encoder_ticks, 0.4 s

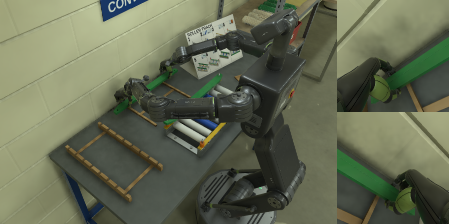R joints 80 16 -99 60 -126 52 -119, 671 -90 59, 0 0 -100, 100 -2 0, 20, tips 16 23 124, 19 71 126, 6 43 65, -10 40 58, -21 40 53. L joints 79 34 -95 60 65 -43 38, 680 249 59, 0 0 -100, -100 2 0, 34, tips 15 -22 124, 23 -71 125, 7 -71 125, -10 -41 58, -21 -40 52. Torso joints 470. Base. Camera -261 1027 1156, 45 -55 -70, -77 -63 0
2962,2231,921,2728,619,2644,699,20,16,23,124,19,71,126,6,43,65,-10,40,58,-21,40,53,2944,2430,963,2733,2782,1555,2486,34,15,-22,124,23,-71,125,7,-71,125,-10,-41,58,-21,-40,52,470,0,0,2048

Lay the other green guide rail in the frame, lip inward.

3064,2338,943,2947,652,2769,741,5,19,54,113,20,38,113,6,44,63,-10,41,58,-21,40,52,3054,2521,960,2951,2775,1424,2575,19,18,-54,113,22,-54,121,5,-57,120,-11,-42,56,-21,-40,52,471,0,0,2048
